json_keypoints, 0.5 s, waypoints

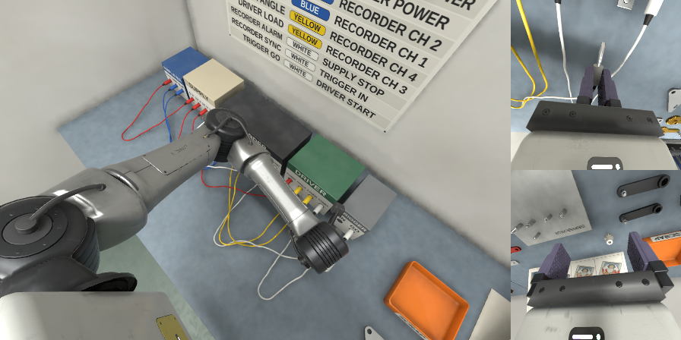R 355 -446 957, 0 0 -100, 0 100 0, 94. L 380 28 895, 21 2 -98, 9 -100 0, 12. Base. Head 50 62. Camera 201 49 1510, 30 36 -88, 77 -64 0
{"right": {"points": [355.4, -445.7, 1076.8, 355.4, -502.9, 956.9, 355.2, -388.9, 956.8]}, "left": {"points": [354.7, 26.2, 1012.2, 381.2, 12.3, 894.9, 378.2, 44.1, 894.8]}, "base": [0.0, 0.0, 0.000], "head": [0.871, 1.081]}

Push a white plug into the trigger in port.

{"right": {"points": [355.7, -445.7, 1077.2, 355.7, -502.8, 957.3, 355.6, -388.8, 957.2]}, "left": {"points": [385.9, 19.5, 997.9, 412.0, 11.0, 880.7, 410.1, 31.4, 880.5]}, "base": [0.0, -0.1, 0.000]}
